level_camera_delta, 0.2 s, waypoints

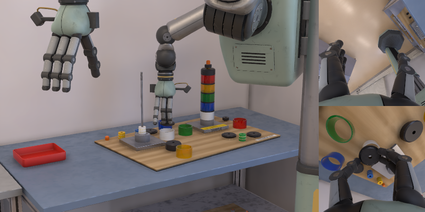R 20 527 1915, -1 99 -12, -16 -12 -98, 44, tips 0 -37 145, 23 22 147, 0 24 146, -23 91 139. L -170 203 1069, 0 100 0, 40 0 92, 126, tips 0 76 145, 23 -74 147, 0 -74 147, -23 -74 147. Base. Camera 608, 0 24 97, 100 0 0

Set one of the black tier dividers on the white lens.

R499519493499501500486t500504499i500496499m500496499r500500500 L500500500500500500500 B500500501
